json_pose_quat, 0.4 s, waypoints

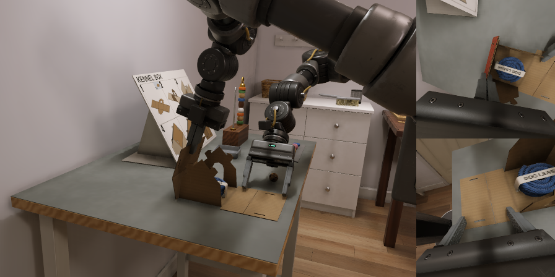R 413 19 17, -13 66 -74, 98 20 0, 90. L 568 123 113, 28 6 -96, -94 -19 -28, 1. Camera 112 774 346, 51 -82 -25, -84 -54 4
{"right": {"position": [0.413, 0.019, 0.017], "rotation": [0.280, -0.591, -0.721, -0.231], "gripper": 0.090}, "left": {"position": [0.568, 0.123, 0.113], "rotation": [0.111, -0.767, 0.626, -0.090], "gripper": 0.001}}

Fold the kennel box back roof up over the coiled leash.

{"right": {"position": [0.414, 0.019, 0.010], "rotation": [0.274, -0.594, -0.721, -0.228]}, "left": {"position": [0.553, 0.119, 0.112], "rotation": [0.147, -0.761, 0.620, -0.119], "gripper": 0.000}}
